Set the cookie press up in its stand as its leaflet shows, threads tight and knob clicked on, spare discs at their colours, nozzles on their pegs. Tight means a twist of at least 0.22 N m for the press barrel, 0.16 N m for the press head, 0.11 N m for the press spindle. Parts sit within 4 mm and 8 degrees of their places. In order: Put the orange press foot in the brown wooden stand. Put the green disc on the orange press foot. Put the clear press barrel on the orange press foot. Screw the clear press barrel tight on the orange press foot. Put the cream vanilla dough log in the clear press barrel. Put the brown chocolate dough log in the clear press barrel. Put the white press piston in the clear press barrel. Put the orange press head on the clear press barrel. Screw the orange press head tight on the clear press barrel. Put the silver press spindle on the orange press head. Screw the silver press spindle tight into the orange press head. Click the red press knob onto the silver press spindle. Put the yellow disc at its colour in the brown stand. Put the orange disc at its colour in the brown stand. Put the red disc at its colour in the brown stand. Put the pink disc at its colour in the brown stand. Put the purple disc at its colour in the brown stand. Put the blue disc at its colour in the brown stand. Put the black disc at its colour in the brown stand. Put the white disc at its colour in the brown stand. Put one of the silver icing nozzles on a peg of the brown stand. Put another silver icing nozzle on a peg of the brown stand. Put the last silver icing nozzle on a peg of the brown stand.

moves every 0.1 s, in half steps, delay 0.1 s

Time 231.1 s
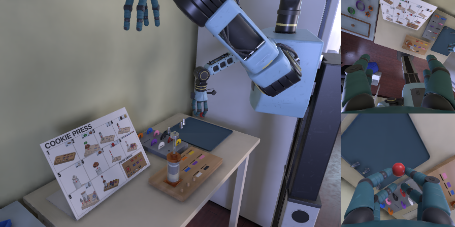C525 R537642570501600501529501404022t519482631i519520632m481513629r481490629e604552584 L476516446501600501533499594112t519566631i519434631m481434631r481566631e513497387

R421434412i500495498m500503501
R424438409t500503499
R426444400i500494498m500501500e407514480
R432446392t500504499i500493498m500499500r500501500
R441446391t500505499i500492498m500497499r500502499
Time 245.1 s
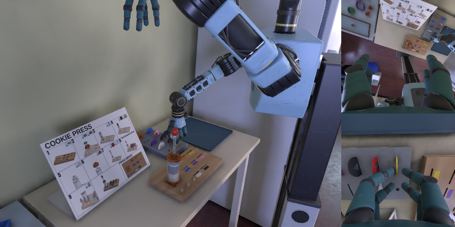C525 R509668543500600500579500439015t519484631i519515631m481515631r481485631e570574567 L476516445501600501533499594112t519566631i519434631m481434631r481566631e513497387

hold
hold
hold
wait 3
R498500501
hold
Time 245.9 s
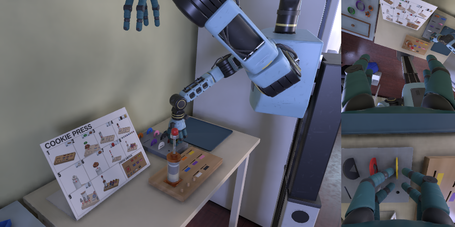C525 R509671543500600500579500439015t519484631i519515631m481515631r481485631e570575566 L476516445501600501533499594112t519566631i519434631m481434631r481566631e513497387

R498500501
hold
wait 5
Rt500505500i500495500m500495500r500504500
hold
Rt500505500m500495500r500504500
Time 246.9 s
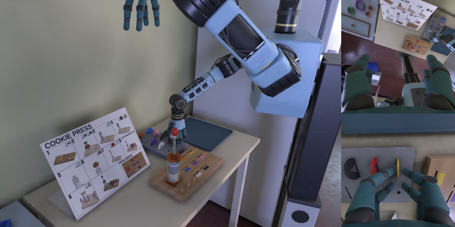C525 R508671543500600500579500439013t519485631i519514631m481514631r481486631e569575566 L476516445501600501533499594112t519566631i519434631m481434631r481566631e513497387

Rt500505500i500495500m500495500r500504500
Rt500505500i500495500m500495500r500504500
Rt500505500m500495500r500504500
Rt500501500i500501500m500496500r500504500
Rt500502499i500498499m500499499r500501500
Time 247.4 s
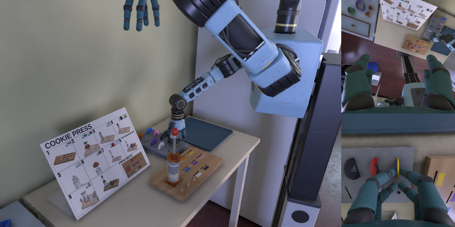C525 R508671543500600500579500439000t519492632i519509631m481507631r481492631e569575566 L476516445501600501533499594112t519566631i519434631m481434631r481566631e513497387

Rt500509495i500485493m500487493r500512494
Rt500517491i500474485m500476485r500523486
Rt500521487i500467478m500470478r500530479
Rm500471480
R501488502t500520488i500469479r500528481
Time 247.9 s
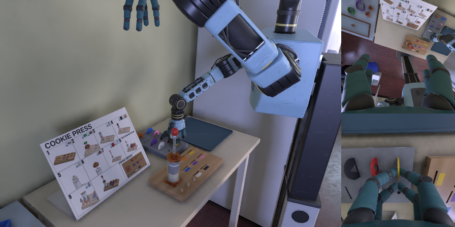C525 R508671543500600500579500439000t519494630i519507631m481504630r481494630e569575566 L476516445501600501533499594112t519566631i519434631m481434631r481566631e513497387

R501470502
R503448501498500501500e507472522
R508428497495500503500
R519424486488500507500
R534434467479498516500
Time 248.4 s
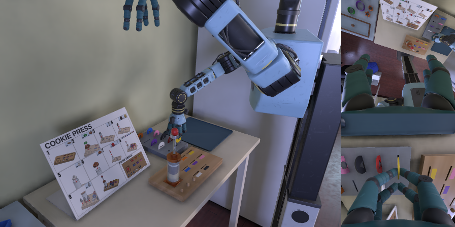C525 R509662543498600499579501439000t519495630i519507631m481504630r481494630e571571569 L476516445501600501533499594112t519566631i519434631m481434631r481566631e513497387

R547458451471498521500
R554480440467500523500
R555500437467500523500
R553514438469500522500
R544526446474500519500
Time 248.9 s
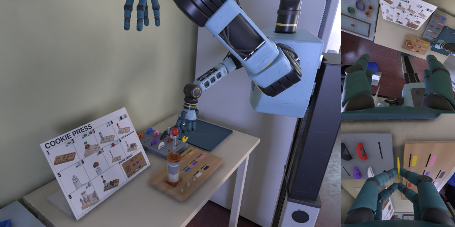C525 R518655532483596478579500439000t519495630i519507631m481504630r481494630e585567577 L476516445501600501533499594112t519566631i519434631m481434631r481566631e513497387

R532532461480500513500
R520530476
R510520486495500503500
hold
hold
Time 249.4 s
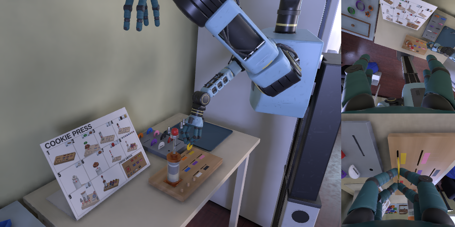C525 R523661525476592468579499439000t519495630i519507631m481504630r481494630e591570577 L476516445501600501533499594112t519566631i519434631m481434631r481566631e513497387

hold
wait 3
R500504500
R500512500
R499518498
R501518497
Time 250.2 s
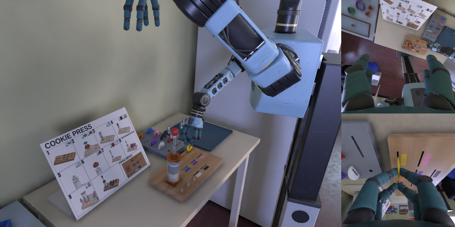C525 R523663525476592468579499439000t519495630i519507631m481504630r481494630e591570577 L476516445501600501533499594112t519566631i519434631m481434631r481566631e513497387

R502514499t500519489i500468478
R502508499
hold
hold
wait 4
R502510499
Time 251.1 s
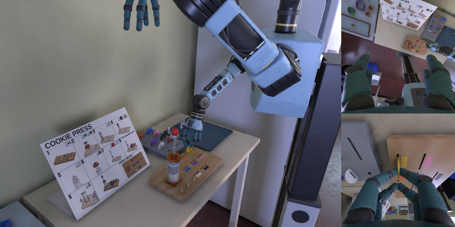C525 R523665525476592468579499439000t519495630i519507631m481504630r481494630e590572576 L476516445501600501533499594112t519566631i519434631m481434631r481566631e513497387

R502518499
R502518499
hold
hold
R502500499
